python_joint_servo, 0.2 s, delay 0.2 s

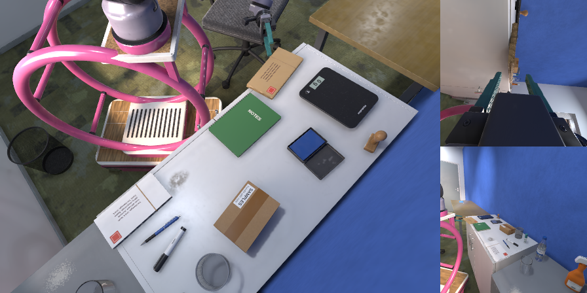R joints -72 95 -40 87 -40 86 28, 648 23 15, 12 -99 -2, 0 -3 100, 54. Camera 543 -743 746, -10 41 -91, 100 4 -9
arm.servo_j([-1.262, 1.660, -0.696, 1.522, -0.701, 1.502, 0.494])
arm.gripper.move(0.054)

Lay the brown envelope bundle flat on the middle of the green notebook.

arm.servo_j([-1.246, 1.686, -0.701, 1.555, -0.702, 1.439, 0.535])
arm.gripper.move(0.050)
